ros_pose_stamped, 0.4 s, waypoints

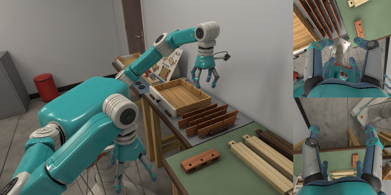R 427 -247 249, 0 0 -100, 0 100 0, 126, tips 0 -73 123, 72 0 123, 0 72 123, -72 0 123. L 522 211 335, 0 0 -100, 96 -30 0, 68, tips 0 45 124, 36 0 124, 0 -36 124, -36 0 124. Base. Camera 679 -535 710, -45 74 -50, 88 47 -10
right_pose: {position: {x: 0.4273, y: -0.2475, z: 0.2493}, orientation: {x: 0.000, y: -1.000, z: 0.000, w: 0.001}}
right_gripper: {position: 0.1261}
right_thumb: {thumb_x: 0.0000, thumb_y: -0.0726, thumb_z: 0.1232}
right_index: {index_x: 0.0724, index_y: 0.0000, index_z: 0.1233}
right_middle: {middle_x: 0.0000, middle_y: 0.0724, middle_z: 0.1233}
right_ring: {ring_x: -0.0724, ring_y: 0.0000, ring_z: 0.1233}
left_pose: {position: {x: 0.5222, y: 0.2110, z: 0.3349}, orientation: {x: -0.805, y: -0.593, z: 0.002, w: 0.001}}
left_gripper: {position: 0.0682}
left_thumb: {thumb_x: 0.0000, thumb_y: 0.0452, thumb_z: 0.1236}
left_index: {index_x: 0.0365, index_y: 0.0000, index_z: 0.1236}
left_middle: {middle_x: 0.0000, middle_y: -0.0365, middle_z: 0.1236}
left_ring: {ring_x: -0.0365, ring_y: 0.0000, ring_z: 0.1236}
base: {forward: 0.0000, left: 0.0000, turn_left: 0.000}

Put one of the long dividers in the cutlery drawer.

right_pose: {position: {x: 0.4276, y: -0.2468, z: 0.2488}, orientation: {x: 0.000, y: -1.000, z: 0.000, w: 0.000}}
left_pose: {position: {x: 0.5317, y: 0.2549, z: 0.2861}, orientation: {x: -0.578, y: -0.816, z: -0.001, w: 0.000}}
left_gripper: {position: 0.0391}
left_thumb: {thumb_x: 0.0000, thumb_y: 0.0260, thumb_z: 0.1226}
left_index: {index_x: 0.0245, index_y: 0.0000, index_z: 0.1227}
left_middle: {middle_x: 0.0000, middle_y: -0.0245, middle_z: 0.1227}
left_ring: {ring_x: -0.0246, ring_y: 0.0000, ring_z: 0.1227}
